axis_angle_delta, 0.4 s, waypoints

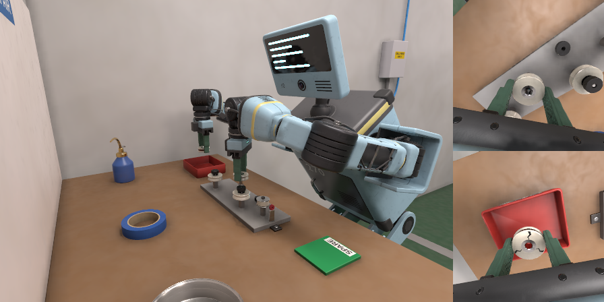R 485 -311 946, 0 1 -100, -1 100 1, 48. L 474 -2 929, 0 0 -100, 70 71 0, 48. Base. Camera 843 721 1223, -39 -88 -26, -91 41 -3

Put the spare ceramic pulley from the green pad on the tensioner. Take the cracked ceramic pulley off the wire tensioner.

right position: 0.0 0.0 0.0; gripper: 4.4
left position: 0.0 0.0 -0.7; gripper: 4.4
base: 0.0 0.0 0.0
